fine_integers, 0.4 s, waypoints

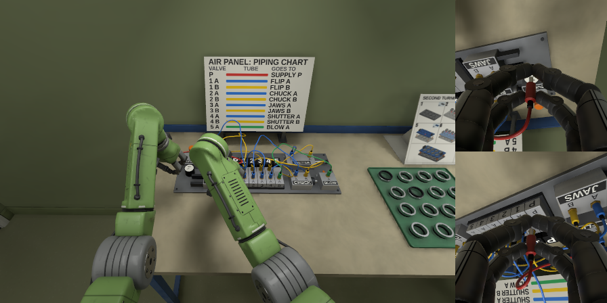R 583 -11 139, 40 -22 -89, 44 90 -2, 0, tips 18 -5 146, 18 7 146, -18 11 147, -18 -12 147. L 602 183 170, 24 -7 -97, 26 97 -1, 0, tips 18 7 146, 18 -5 146, -18 -12 147, -18 12 147. Base. Head 0 46. Camera 115 1 745, 70 0 -72, 0 -100 0
58333,-1105,13862,6011,26077,-1804,0,1840,-484,14626,1842,737,14605,-1842,1109,14674,-1842,-1242,14691,60185,18284,16958,3717,28621,-580,0,1824,713,14561,1842,-543,14569,-1842,-1207,14674,-1842,1168,14710,0,0,0,5,7979

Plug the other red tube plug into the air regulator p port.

60831,-1152,11670,6046,26028,-1793,0,1840,-166,14499,1842,190,14419,-1842,433,14457,-1842,-412,14392,60147,18341,16928,3720,28622,-582,0,1823,412,14411,1842,-78,14351,-1842,-349,14324,-1842,324,14332,55,24,2,5,8070
